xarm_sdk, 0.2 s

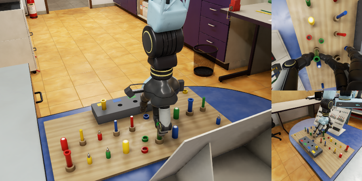R 526 -219 72, 3 -3 -100, 64 -76 5, 10, tips 0 -19 175, 30 101 173, 0 15 177, -30 105 172. Camera 254 378 566, 44 -75 -49, -87 -49 -3
arm.set_servo_cartesian([526.1, -218.8, 71.8, 177.4, -0.1, 40.0])
arm.set_gripper_position(59)
arm.move_thumb(0.0, -18.6, 175.3)
arm.move_index(30.3, 101.3, 172.8)
arm.move_middle(0.0, 15.2, 177.2)
arm.move_ring(-30.3, 104.5, 172.1)

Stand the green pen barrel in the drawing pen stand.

arm.set_servo_cartesian([525.2, -219.9, 98.6, 177.3, -0.1, 40.1])
arm.set_gripper_position(0)
arm.move_thumb(0.0, -12.6, 173.3)
arm.move_index(30.3, 94.4, 175.8)
arm.move_middle(0.0, 5.2, 174.2)
arm.move_ring(-30.3, 100.9, 173.9)
